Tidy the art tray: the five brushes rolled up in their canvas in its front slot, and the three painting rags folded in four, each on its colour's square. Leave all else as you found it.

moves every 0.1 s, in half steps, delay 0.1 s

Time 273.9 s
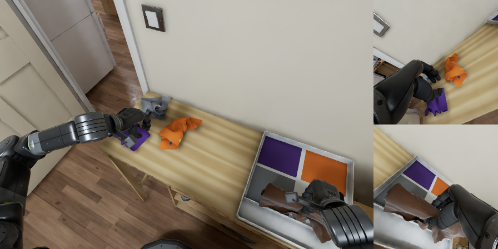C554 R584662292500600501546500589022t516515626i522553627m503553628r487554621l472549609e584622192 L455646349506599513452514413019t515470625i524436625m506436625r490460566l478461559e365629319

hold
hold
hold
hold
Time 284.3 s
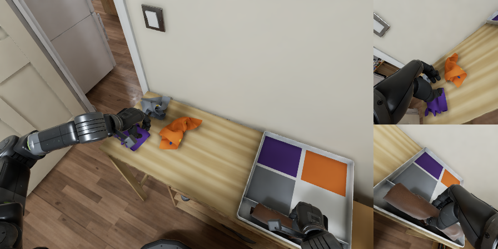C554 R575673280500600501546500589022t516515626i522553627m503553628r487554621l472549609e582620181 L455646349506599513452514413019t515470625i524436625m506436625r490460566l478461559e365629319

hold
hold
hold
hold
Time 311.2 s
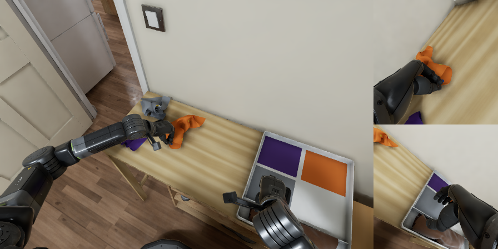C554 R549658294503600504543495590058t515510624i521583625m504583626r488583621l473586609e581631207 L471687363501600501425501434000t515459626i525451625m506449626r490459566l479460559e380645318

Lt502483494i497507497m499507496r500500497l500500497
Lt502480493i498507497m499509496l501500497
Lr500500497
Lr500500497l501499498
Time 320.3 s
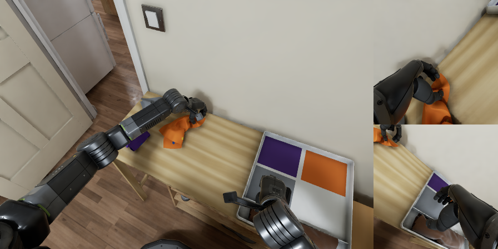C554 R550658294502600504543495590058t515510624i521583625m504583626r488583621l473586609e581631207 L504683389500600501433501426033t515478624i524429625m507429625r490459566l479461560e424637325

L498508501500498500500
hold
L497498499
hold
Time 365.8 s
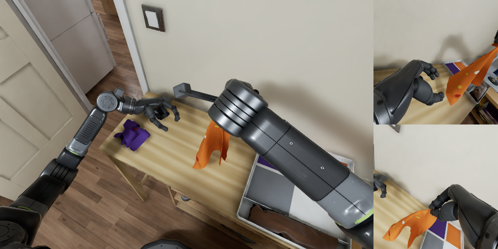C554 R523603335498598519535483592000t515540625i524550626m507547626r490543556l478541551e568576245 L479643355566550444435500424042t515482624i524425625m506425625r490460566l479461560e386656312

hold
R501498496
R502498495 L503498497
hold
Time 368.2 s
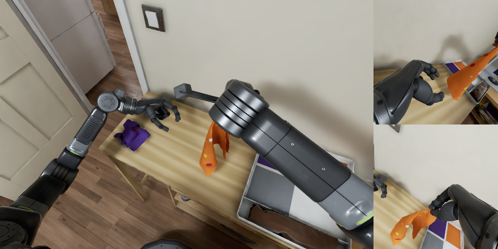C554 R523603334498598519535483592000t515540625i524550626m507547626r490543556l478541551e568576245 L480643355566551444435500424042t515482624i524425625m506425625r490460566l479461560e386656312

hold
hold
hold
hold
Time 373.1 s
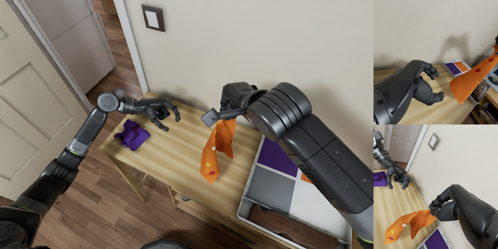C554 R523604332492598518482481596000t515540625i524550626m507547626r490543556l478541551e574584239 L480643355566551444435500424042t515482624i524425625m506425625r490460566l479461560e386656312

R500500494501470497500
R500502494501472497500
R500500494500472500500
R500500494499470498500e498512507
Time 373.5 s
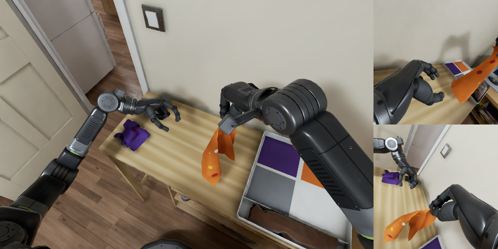C554 R523604331490598517461481590000t515540625i524550626m507547626r490543556l478541551e575588239 L480643355566551444435500424042t515482624i524425625m506425625r490460566l479461560e386656312

R500500494501470497500
R498502494501470497500
R498502494499470498500
R501500496500472500500
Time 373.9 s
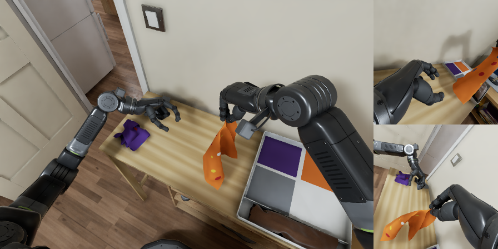C554 R522605331488598514441482579000t515540625i524550626m507547626r490543556l478541551e575591241 L480643355566551444435500424042t515482624i524425625m506425625r490460566l479461560e386656312

R500500494500472500500
R500500494500470500500
R501498496500470500500
R501500496500470500500e487498522
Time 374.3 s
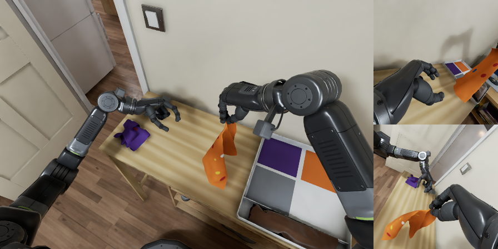C554 R522605330486598512425482564000t515540625i524550626m507547626r490543556l478541551e573594245 L480643355566551444435500424042t515482624i524425625m506425625r490460566l479461560e386656312

R500498494500470500500
R498498494500472500500
R498498494500472500500
R500500494500470500500
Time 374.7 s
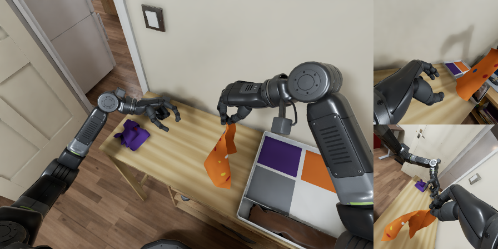C554 R522606329483598508413482546000t515540625i524550626m507547626r490543556l478541551e570594249 L480643355566551444435500424042t515482624i524425625m506425625r490460566l479461560e386656312

R500498494500470500500
R500500494499470498500
R500500494499470498500
R501498496500472500500
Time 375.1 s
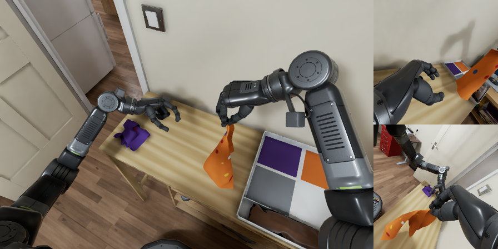C554 R522606328482598504405482525000t515540625i524550626m507547626r490543556l478541551e565595255 L480643355566551444435500424042t515482624i524425625m506425625r490460566l479461560e386656312

R498498494500472500500
R498498494500470500500
R500498494500470500500
R500500494500470500500
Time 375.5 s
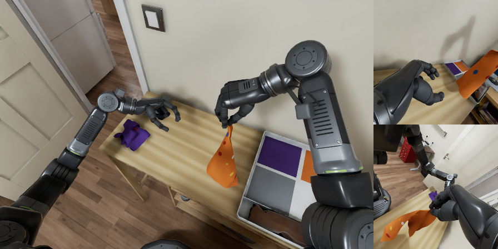C554 R522606328482598500402482504000t515540625i524550626m507547626r490543556l478541551e560594260 L480643355566551444435500424042t515482624i524425625m506425625r490460566l479461560e386656312

R498500494500472500500
R498498494499474498500
R498498494499476498500e467478520
R498498494500480500500
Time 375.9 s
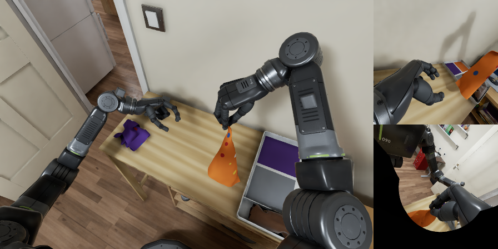C554 R522606327482598496403482483000t515540625i524550626m507547626r490543556l478541551e552592266 L480643355566551444435500424042t515482624i524425625m506425625r490460566l479461560e386656312

R501498496500486500500e482482509 Le502498499
hold
hold
R501498496
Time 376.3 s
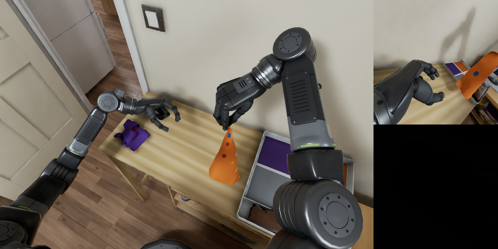C554 R521606327483598495405482473000t515540625i524550626m507547626r490543556l478541551e548588268 L480643355566550444435500424042t515482624i524425625m506425625r490460566l479461560e386656312

hold
hold
hold
hold
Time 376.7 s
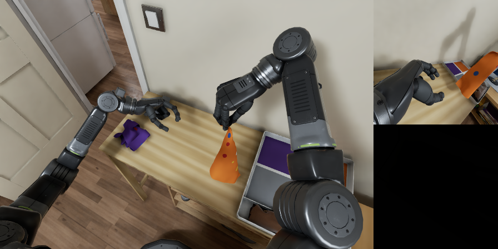C554 R521606327483598494405482473000t515540625i524550626m507547626r490543556l478541551e548588268 L480643355566550444435500424042t515482624i524425625m506425625r490460566l479461560e386656312

hold
hold
hold
hold
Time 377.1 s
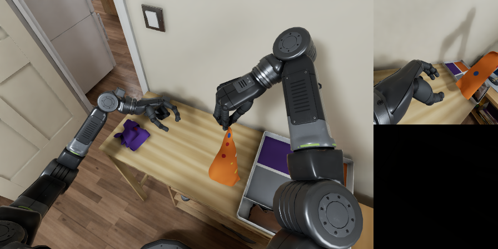C554 R521606327483598494405482473000t515540625i524550626m507547626r490543556l478541551e548588268 L480643355566550444435500424042t515482624i524425625m506425625r490460566l479461560e386656312

hold
hold
hold
hold
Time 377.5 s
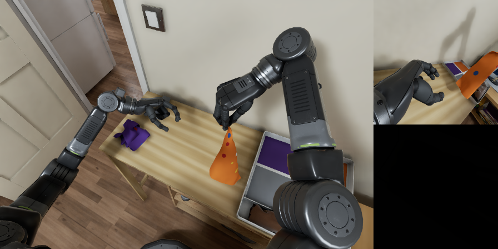C554 R521606327483598494405482473000t515540625i524550626m507547626r490543556l478541551e548588268 L480643355566550444435500424042t515482624i524425625m506425625r490460566l479461560e386656312

hold
hold
hold
hold
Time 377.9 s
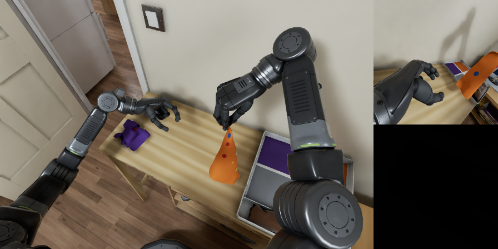C554 R521606327483598494405482473000t515540625i524550626m507547626r490543556l478541551e548588268 L480643355566550444435500424042t515482624i524425625m506425625r490460566l479461560e386656312

hold
hold
hold
hold
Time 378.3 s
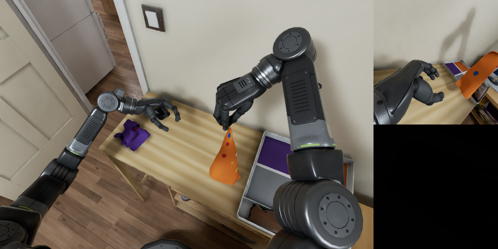C554 R521606327483598494405482473000t515540625i524550626m507547626r490543556l478541551e548588268 L480643355566550444435500424042t515482624i524425625m506425625r490460566l479461560e386656312

hold
hold
hold
R501498497502508499500
R503498497502518499500
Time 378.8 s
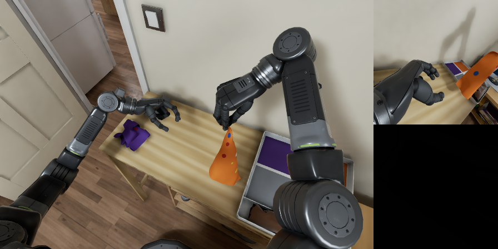C554 R521606327483598494405482473000t515540625i524550626m507547626r490543556l478541551e548588268 L480643355566550444435500424042t515482624i524425625m506425625r490460566l479461560e386656312

R505498496501528502500
R506498498501534502500
R506498498501536502500
R505498496501536502500e544504463
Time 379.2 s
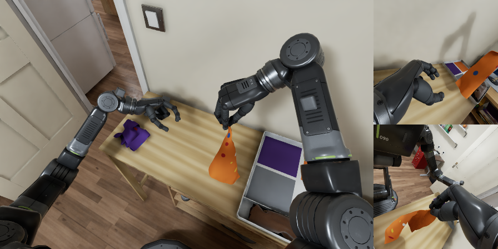C554 R522606327482598498402482491000t515540625i524550626m507547626r490543556l478541551e556590263 L480643355566550444435500424042t515482624i524425625m506425625r490460566l479461560e386656312

R506498498500536500500
R504498499502538499500
R504500499503536501500
R506498498501536502500
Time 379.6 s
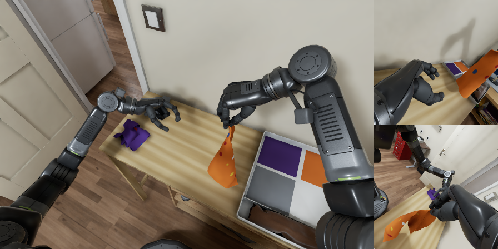C554 R523607328482598503403482518000t515540625i524550626m507547626r490543556l478541551e565592254 L480643355566550444435500424042t515482624i524425625m506425625r490460566l479461560e386656312

R506498498501536502500
R504498501502538499500
R504498501502538499500
R504496499501536502500
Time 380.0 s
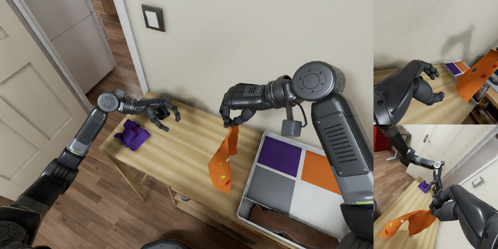C554 R524607328484598509412482544000t515540625i524550626m507547626r490543556l478541551e571593247 L480643355566551444435500424042t515482624i524425625m506425625r490460566l479461560e386656312

R504500499501536502500
R504500501502536499500e516484467
R503498501502536499500
R502498499500536500500
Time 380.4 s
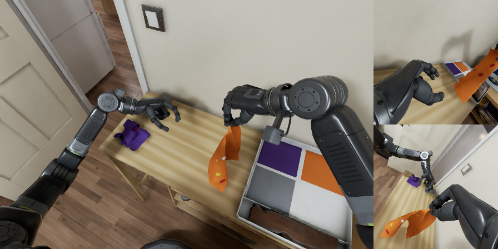C554 R525607329486598513427481566000t515540625i524550626m507547626r490543556l478541551e575591240 L480643355566551444435500424042t515482624i524425625m506425625r490460566l479461560e386656312

R502500499500536500500
R502498499500538500500
R502498499503538501500
R502498499503536501500
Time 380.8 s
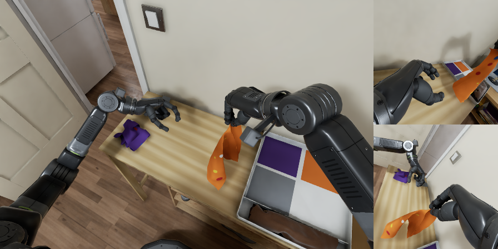C554 R526607329490598516448481583000t515540625i524550626m507547626r490543556l478541551e577587235 L480643355566551444435500424042t515482624i524425625m506425625r490460566l479461560e386656312

R502498499500536500500
R502498499500536500500e495472493
R502498499500536500500
R503498501500538500500
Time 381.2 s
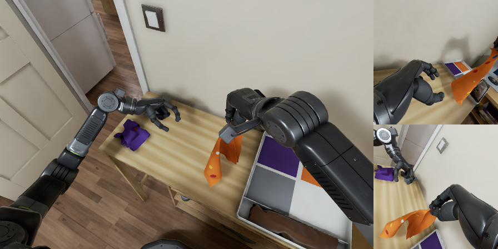C554 R527607330495598519473480594000t515540625i524550626m507547626r490543556l478541551e577582233 L480643355566551444435500424042t515482624i524425625m506425625r490460566l479461560e386656312

R503498501500538500500
R502500499502536499500
R502498499502536499500
R502498499500538500500
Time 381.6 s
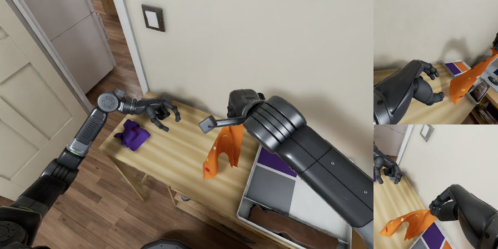C554 R527607331500598520499480598000t515540625i524550626m507547626r490543556l478541551e575578234 L480643355566551444435500424042t515482624i524425625m506425625r490460566l479461560e386656312

R502498499500534500500e483478517
R502498499500530500500
R502498499500524500500
R502498499500516500500
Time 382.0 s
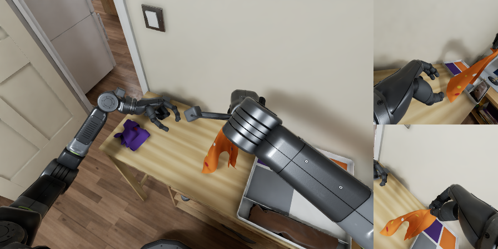C554 R528608331505598520524479595000t515540625i524550626m507547626r490543556l478541551e571573238 L480643355566551444435500424042t515482624i524425625m506425625r490460566l479461560e386656312

R502498499500508500500
hold
hold
hold
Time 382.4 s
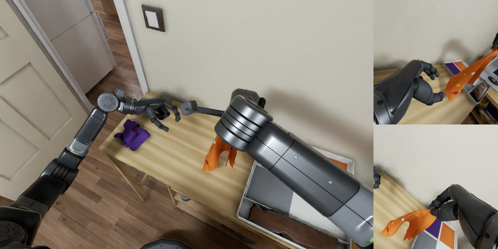C554 R528608331507598519531479593000t515540625i524550626m507547626r490543556l478541551e570572239 L480643355566550444435500424042t515482624i524425625m506425625r490460566l479461560e386656312

hold
hold
hold
hold
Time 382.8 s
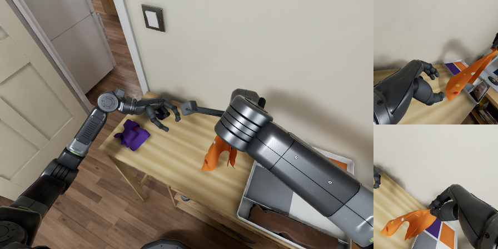C554 R528608331507598519531480593000t515540625i524550626m507547626r490543556l478541551e570572239 L480643355566551444435500424042t515482624i524425625m506425625r490460566l479461560e386656312

hold
hold
hold
hold
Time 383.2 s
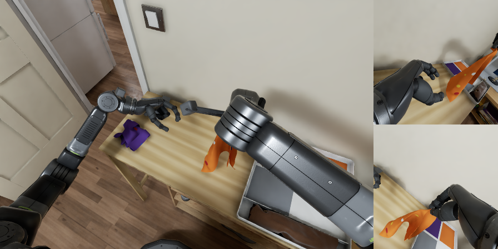C554 R528608331507598519531480593000t515540625i524550626m507547626r490543556l478541551e570572239 L480643355566551444435500424042t515482624i524425625m506425625r490460566l479461560e386656312

hold
hold
hold
hold
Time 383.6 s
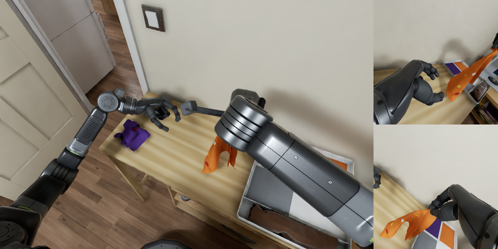C554 R528608331507598519531480593000t515540625i524550626m507547626r490543556l478541551e570572239 L480643355566551444435500424042t515482624i524425625m506425625r490460566l479461560e386656312

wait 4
R501498497500508500500 L501498491500496500500
R504498499500518500500 L503498486499490498500
R504498499500526500500 L506500481499486496500
R504498499500530500500 L509500478499482496500
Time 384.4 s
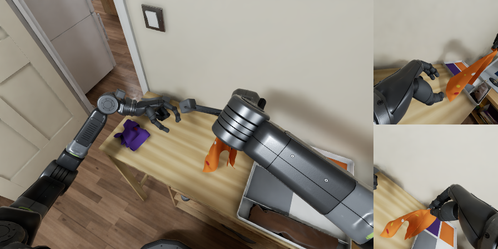C554 R529608331508598519537480591000t515540625i524550626m507547626r490543556l478541551e569572240 L481643354568550446438500422042t515482624i524425625m506425625r490460566l479461560e385657311

R504498501500532500500e474480522 L510502475499482498500
R505496502500534500500 L511502477501482497500
R505496502500534500500 L513502476501482496500
R504498501500534500500 L512500474499480496500
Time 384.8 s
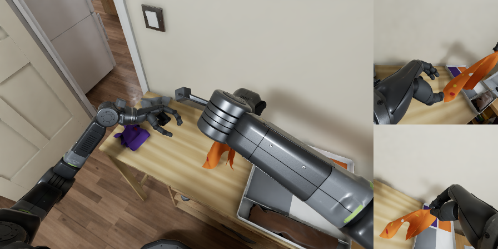C554 R530608332512598516557480579000t515540625i524550626m507547626r490543556l478541551e564568245 L483644350575548455449501414042t515482624i524425625m506425625r490460566l479461560e382661306

R504498501500534500500 L512500474499480496500
R504498501500534500500 L512502474499482496500
R504498501500534500500 L512504474499482496500
R504500501500534500500 L512504474501482496500
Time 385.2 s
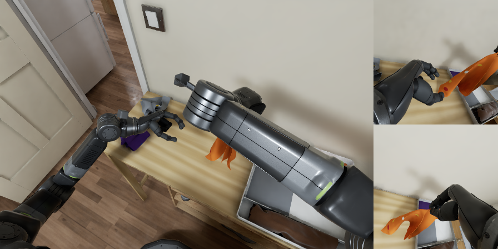C554 R531608333515598513576480562000t516540625i524551626m507547626r490543556l478541551e558567251 L486645346582546466461502408042t515482624i524425625m506425625r490460566l479461560e382665300

R504500501500534500500e468492524 L512504474501482496500
R506498500500534500500e463482520 L510502475499482498500
R506496500500534500500e461478516 L510502475499482498500
R504496501500532500500 L512502474499482496500
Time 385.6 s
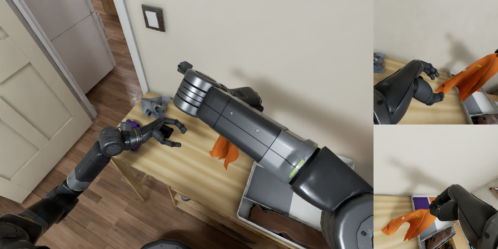C554 R532608333517598509589481541000t516540625i525551626m507546626r490543556l478541551e550565256 L488646341587543478475502403042t515482624i524425625m506425625r490460566l479461560e385671293

R503498501500532500500 L514502474499480496500
R504500501500534500500e461494522 L512502474499480496500
R506498500500534500500e456484518 L512502474499482498500
R506496500500534500500e455486516 L512502474501482497500
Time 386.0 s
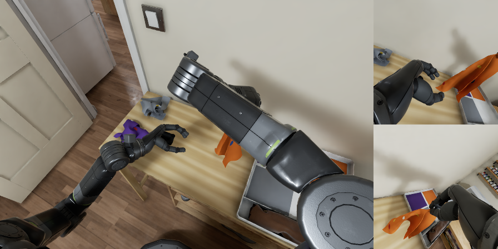C554 R533608334519598504597481517000t516540625i525551626m507546625r490543556l478541551e542563261 L491647337591541491489502401042t515482624i524425625m506425625r490460566l479461560e392678284

R504498501500534500500e456494518 L512502474501482496500
R505496502501534502500 L513502476499480496500e528516460
R507496502501532502500 L515502476499480496500e520510472
R507500502500532500500 L515502476499482498500e518508474
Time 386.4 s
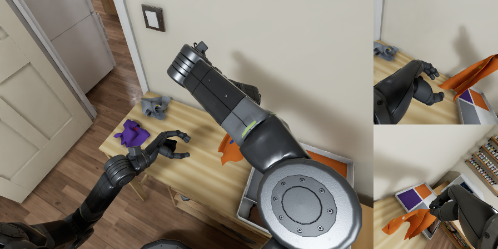C554 R534608334518598499598482492000t516540625i525551626m507546625r490543556l478541551e533562265 L493647333592538504503501400042t515482624i524425625m506425625r490460566l479461560e399682274

R507500502500534500500e456514524 L515502476499482498500e523508470
R505498502498534501500e444504520 L512500474499482496500e526508465
R504496501500530500500e441504519 L510502475499482496500e524508466
R504496501500526500500e445508518 L509500478501484497500e521506471
